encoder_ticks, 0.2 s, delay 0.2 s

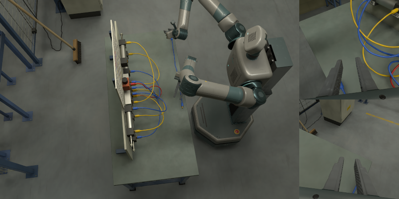R joints 120 56 -130 136 -116 105 -34, 498 -462 1017, 27 -67 -69, -94 -35 -3, 26. L joints 115 -4 -120 118 -87 99 -4, 498 81 997, 39 64 -67, 88 -48 5, 32. Torso joints 695. Base. Camera 706 783 2715, -1 -38 -93, -99 11 -4
3416,2682,563,3595,725,3248,1664,26,3355,2001,684,3389,1062,3179,2006,32,695,0,0,2048

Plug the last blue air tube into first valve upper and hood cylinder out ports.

3298,2675,548,3538,742,3254,1835,26,3276,1949,646,3311,1146,3189,2121,32,695,0,0,2048
